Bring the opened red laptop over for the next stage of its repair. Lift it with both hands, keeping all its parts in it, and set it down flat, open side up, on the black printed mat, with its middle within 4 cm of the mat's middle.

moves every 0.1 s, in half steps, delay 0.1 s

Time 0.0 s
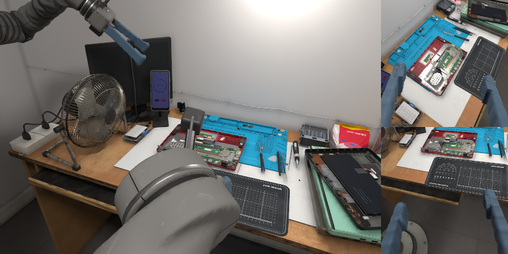C530 R500584338502563577600496501124e452572225 L467555449572569506507502400124e355542486

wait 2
L502500500
L506502499498500500500
L510504500496498499500
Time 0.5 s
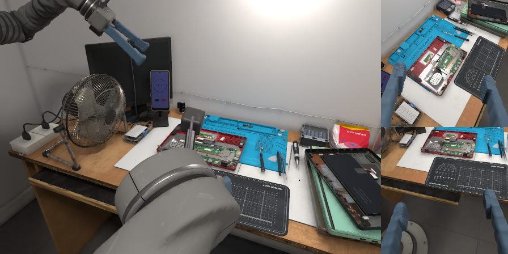C530 R500584338502563577600496501124e452572225 L467555449572569506507502400124e355542486

L515506499497498497500e508506500
L517508498495496497500e510510500
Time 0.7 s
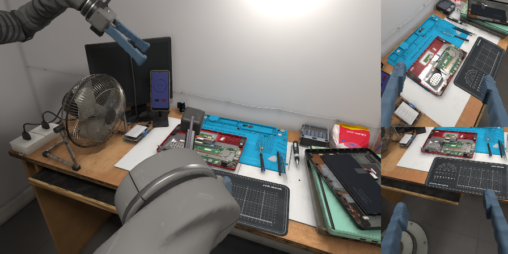C530 R500584338502563577600496501124e452572225 L468555449572569506508500400124e356541486

L521510496495496497500e512512501
L525512497493496496500e514506501
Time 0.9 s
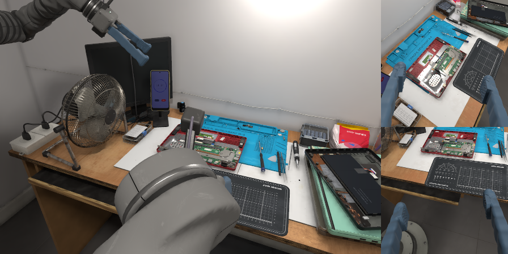C530 R500584338502563577600496501124e452572225 L470556449573569506509499400124e357542486

L529514498493496496500e516506501
L533516497491496496500e518506500
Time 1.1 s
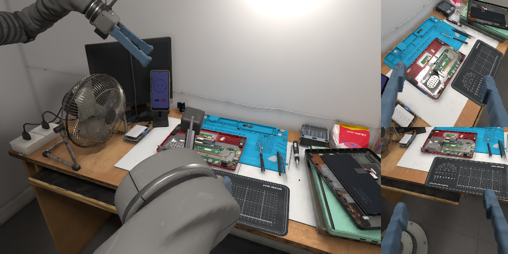C530 R500584338502563577600496501124e452572225 L471557449573568505510497400124e358542487

L538518496491494496500e520506500
L541522493489494494500e522506501
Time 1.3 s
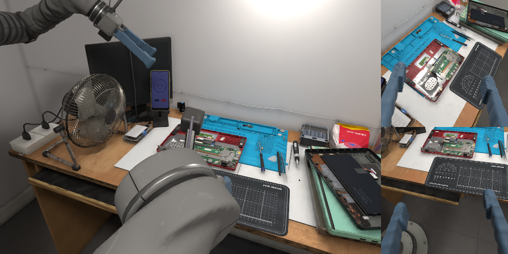C530 R500584338502563577600496501124e453572225 L475558448574567504511494401124e360543487

L542522493489494494500e522504501
L543526491489496494500e522504501
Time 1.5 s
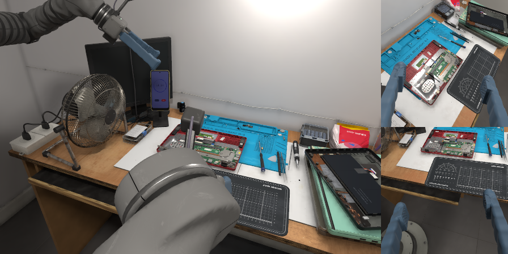C530 R500584338502563577600496501124e453572225 L477560448574567504513492401124e361543487

L543526491489496495500e526500502
L545530491491496496500e526498502
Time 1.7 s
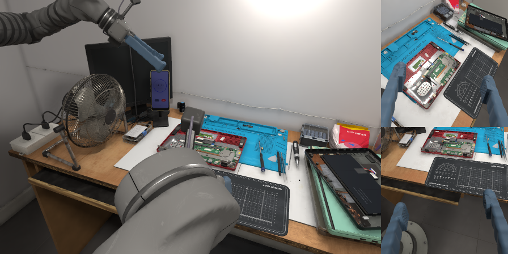C530 R500584338502563577600496501124e453572225 L481562447575566503514488402124e363543487

L545530491491494494500e528496502
L543532491491494494500e526494502
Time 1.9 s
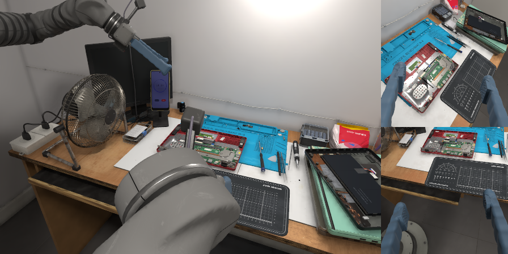C530 R500584338502563577600496501124e453572225 L485564447576565502515485402124e366543487

L543534491491494494500e526490502
L541536493491496496500e526488502
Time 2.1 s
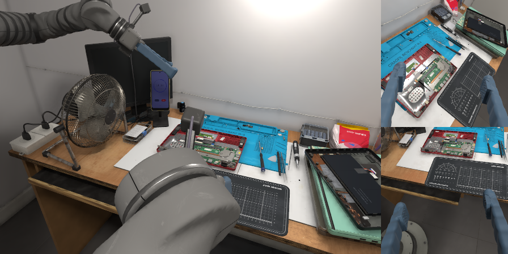C530 R500584338502563577600496501124e453572225 L489568446577563501517481403124e369543487

L538536494493496496500e526486502
L535536498493496496500e524484501
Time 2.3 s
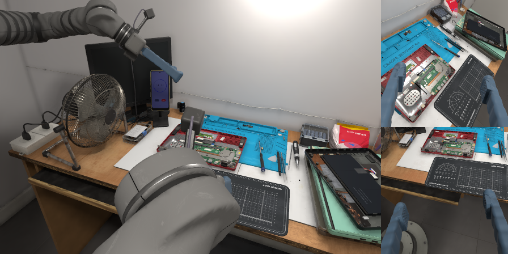C530 R500584338502563577600496501124e453572225 L492570445578563501518479404124e371542487

L533538499e522482501
L530538503495496497500e520480500
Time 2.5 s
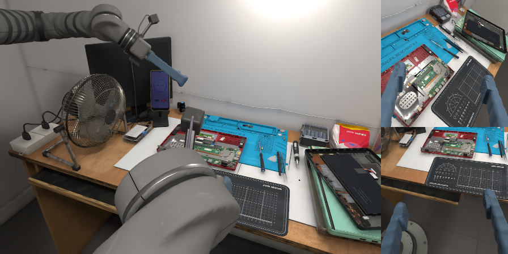C530 R500584338502563577600496501124e453572225 L495573445579562501519477404124e373541487

L526538504e520480502
L523538507497496497500e518478502
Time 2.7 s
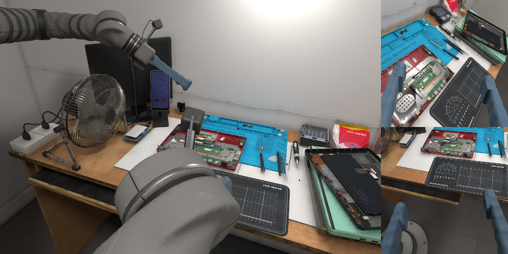C530 R500584338502563577600496501124e453572225 L499577445579561501520475405124e376539487

L519538508e516478501
L515536514498498500500e514478501
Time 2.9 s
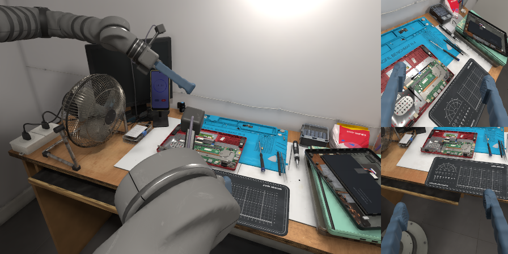C530 R500584338502563577600496501124e453572225 L501580446580561501521474406124e377537488

L513536515498498500500e512478501
L510534519e510478500
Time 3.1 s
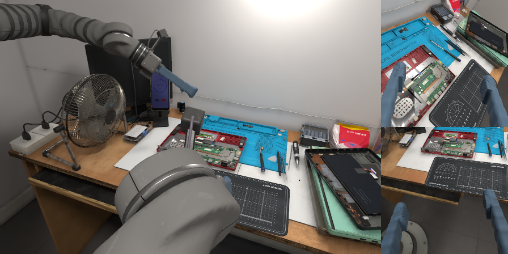C530 R500584338502563577600496501124e453572225 L502583447580560501521474406124e378535488

L508532520500498500500e508478500
L504528521500498500500e506480501
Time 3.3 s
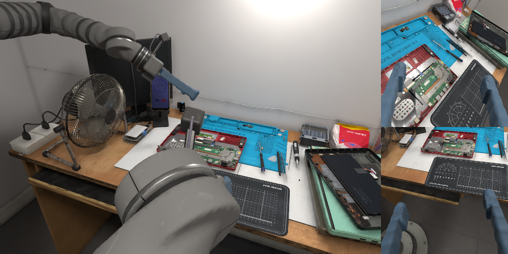C530 R500584338502563577600496501124e452572225 L503586448580560501522473406124e379533488

L502526521500496500500e506480501
L500524520e504482501
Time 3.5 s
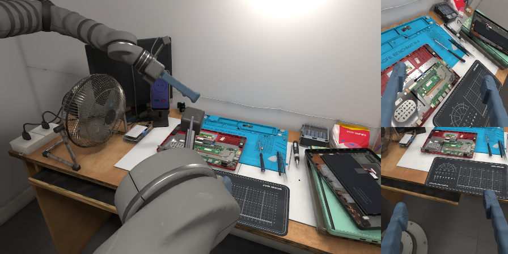C530 R500584338502563577600496501124e452572225 L503588450580560502522473406124e379532488

L500522520e504484501
L500518518500498502500e502486500
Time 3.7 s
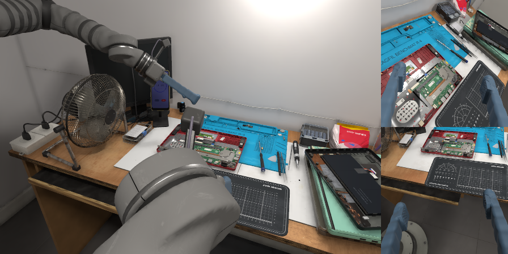C530 R500584338502563577600496501124e452572225 L503591452580560503523473406124e380530488

L499516516e502488500
L499512512e502490500
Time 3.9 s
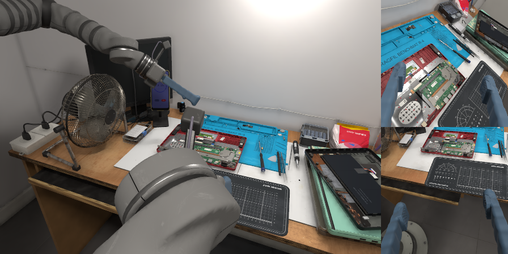C530 R500584338502563577600496501124e452572225 L503592453580561503524473407124e380529488

L497510512e500492500
L498506508
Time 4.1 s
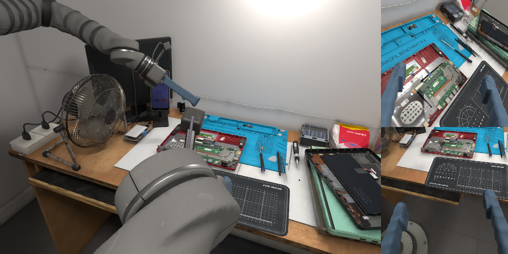C530 R500584338502563577600496501124e452572225 L503593454579561503524473407124e380529488

hold
L500502502
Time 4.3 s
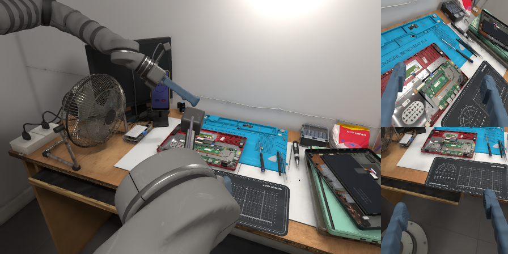C530 R500584338502563577600496501124e452572225 L503594455579561503524473407124e380528488

hold
hold
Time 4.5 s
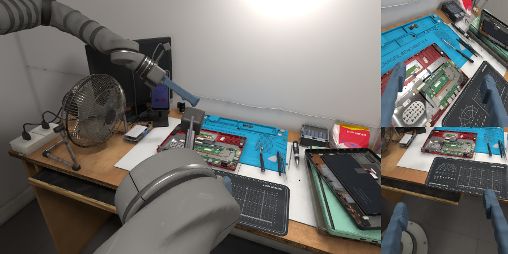C530 R500584338502563577600496501124e452572225 L503594455579561503524473407124e380528488

R499506516499496496486 L508508502502500500486
R499514534495492493473 L517518506502502500473
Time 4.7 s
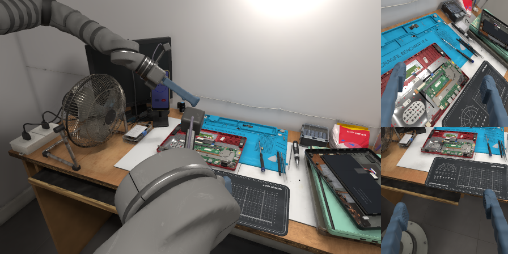C530 R500584339502563577600495502124e453572225 L503594455579561503524473407124e380528488

R499526561493486486500 L530532511502504500500
R498536584492480482461 L542544515502506500460
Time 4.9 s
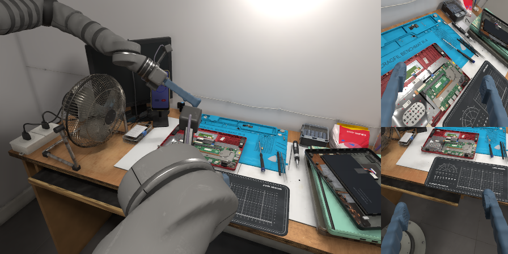C530 R500586343501565576600492505101e455573229 L505597456579561503523474406103e382529487

R496546603489474475500 L551554517504508499500
R495552618488470473487 L559560521508510500487
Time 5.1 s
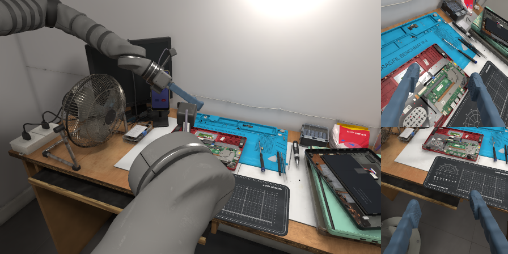C530 R499588349500566575599488511083e457573231 L508600457579561502522475406083e384529487

R495554626486470470500 L562564524511512498500
R495554628486470468486 L564564524515514499486
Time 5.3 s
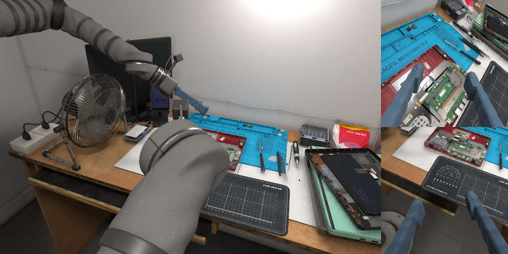C530 R499593359499569572596481520070e462574239 L513605459579561501519477405069e389531486

R494556630486470468500e542504618 L566562527517516498500e558540478
R495556628486470468486e537500623 L565558529519518498486e554546477
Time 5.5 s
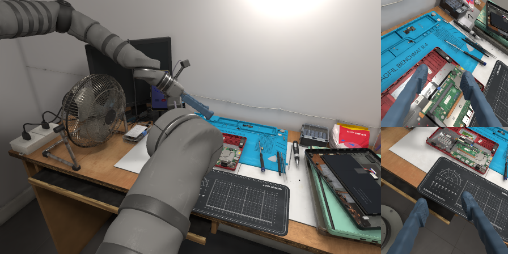C530 R499599373499573569590471532056e468574254 L520612462580561500513482403056e397535484

R494556630485470468500e530496625 L559554529519522496500e546548477
R495556628485470466486 L555550528520524494486e544540477
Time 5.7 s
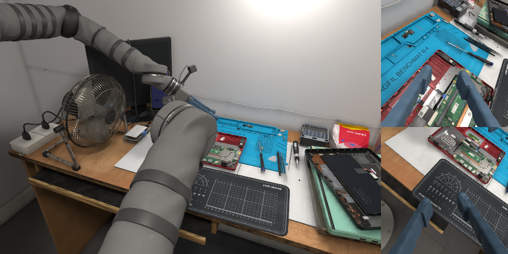C530 R498602381499575566586467539042e469574259 L525616463580560499509486401042e399537483

R493558627485470466500 L547546529518528494500e546524475
R493560627485472466487 L543542528514528493487
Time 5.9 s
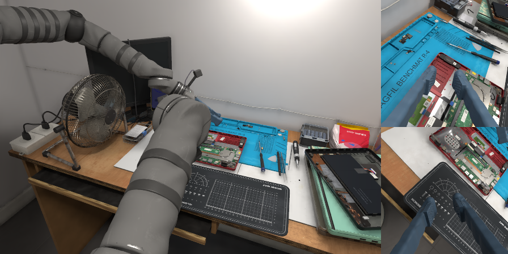C530 R497608394501579562576460551028e473573276 L530621466581559495499493400028e405541480

R493562627485472466500 L539536527511530494500
R493564625485472464500 L537530529511530496500
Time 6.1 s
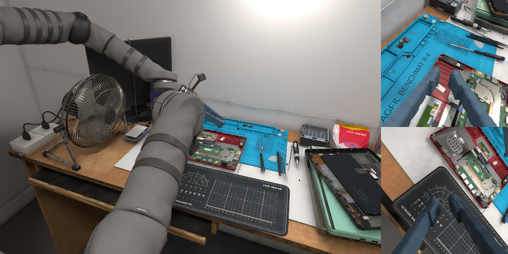C530 R497614405503581558567455559015e473571287 L533625468581558490490496401015e411540477

R494564620485472464500 L534524530510528502500
R494564613485474466500 L530522529508526508500
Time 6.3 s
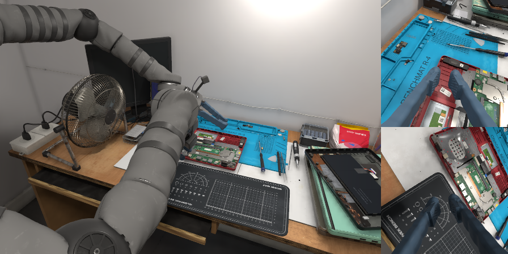C530 R496619416507583555557452566015e472569299 L536627471580558484482499402015e420537472

R492562601486476468500 L526518522509522514500e574496443
R493558587488478471500 L521516515509518516500e558510451
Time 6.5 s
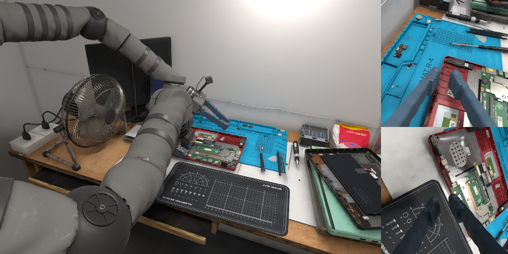C530 R496625425510585552547450573015e469568310 L539629473577561480474500403015e427536467

R495550571491482476500e464484590 L516514510509512516500e539514461
R497542559492486480500 L510514508507508514500e532516468
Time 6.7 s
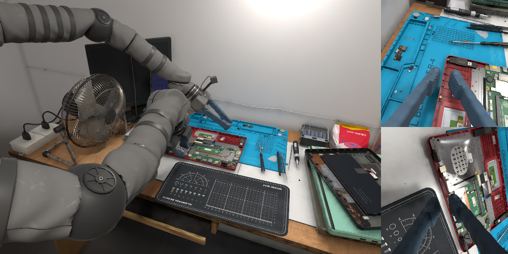C530 R495629431514586550539449577015e466567318 L540630474573565478470501405015e431537463

R498532545495490485500 L507512506506506511500e522514476
R499524533496494489500 L505508505504504509500e514510483
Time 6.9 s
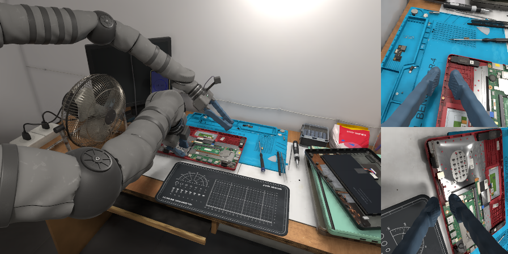C530 R495632436516586549533449579015e463565324 L541631475570568478468502405015e433539461

R498516518497496493500
hold
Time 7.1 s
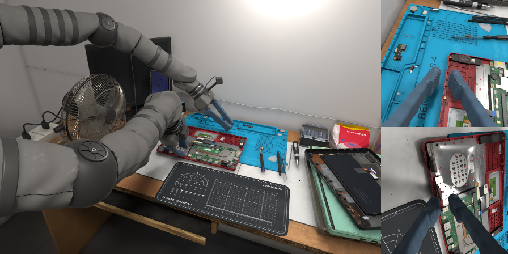C530 R495634438517586548531449580015e462565326 L541631475569569478467502406015e434539460

hold
hold
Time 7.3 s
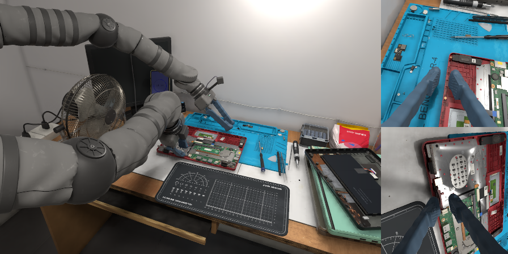C530 R495634438518586548530449581015e461565327 L541632475568570478467502406015e434540460

R499510494494502501495 L502512492500502500500
R498520489487502503500 L503522488500504502500
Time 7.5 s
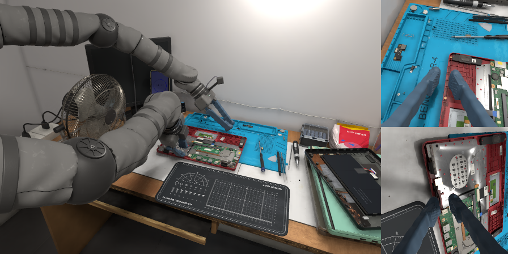C530 R495635438518586547530450581015e461565328 L541632475568570478467502406015e434540460

R498530489 L503534488
R499532496493500503505 L502534492
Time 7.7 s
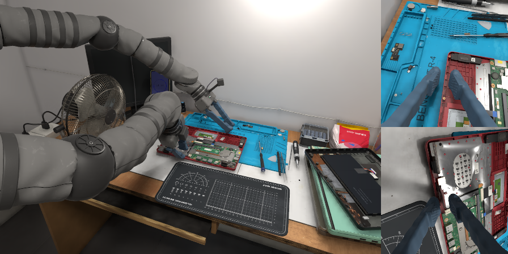C530 R495636437517588544531453582012e460565329 L542634474567570477466502406015e435541459

R500530498 L500532498
R502524502 L500524498
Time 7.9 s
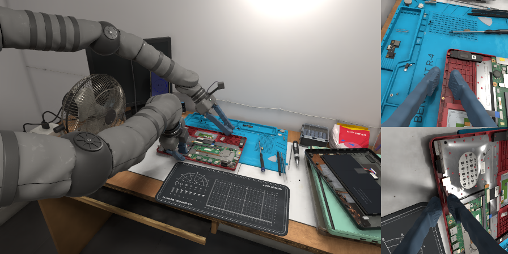C530 R494640437516589543532454583010e458565331 L542637473567570476465501406015e436546456

R502514502 L500516500
hold
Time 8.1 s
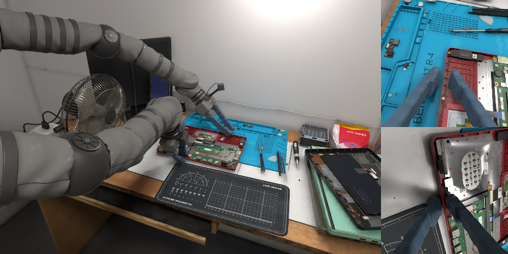C530 R495641437517589543532454583010e457565332 L542637473568570476466501406015e436547456

hold
R500508500500500500490 L500514500500500500485
hold
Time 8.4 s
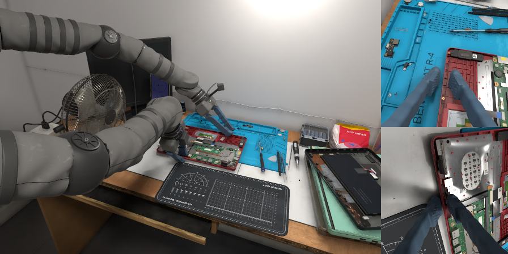C530 R495641437517589543531454583010e457565332 L542637473567570476466501406015e436547456

hold
hold
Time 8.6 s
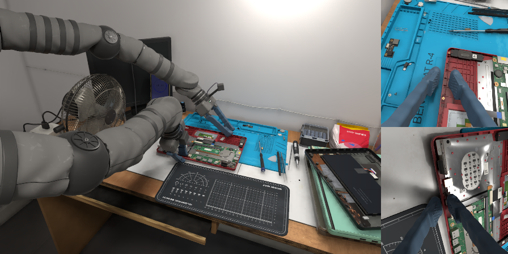C530 R495641437517589543531454583010e457565332 L542638473568570476465501406013e436548456

hold
hold
